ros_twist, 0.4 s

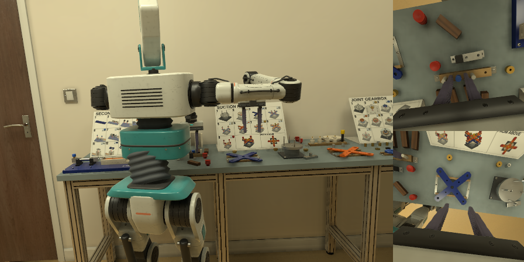R 369 -384 168, 0 0 -100, 23 -97 0, 60. L 452 -48 36, 0 -1 -100, -22 97 -1, 34. Base. Camera -1052 -458 434, 95 24 -18, 24 -97 -5

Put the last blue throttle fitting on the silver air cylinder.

right_twist: {linear: {x: 0.000, y: 0.000, z: 0.000}, angular: {x: 0.00, y: 0.00, z: 0.00}}
right_gripper: {position: 0.060}
left_twist: {linear: {x: 0.000, y: 0.000, z: 0.000}, angular: {x: 0.01, y: -0.01, z: 0.00}}
left_gripper: {position: 0.000}
cmd_vel: {linear: {x: 0.000, y: 0.000}, angular: {z: 0.000}}
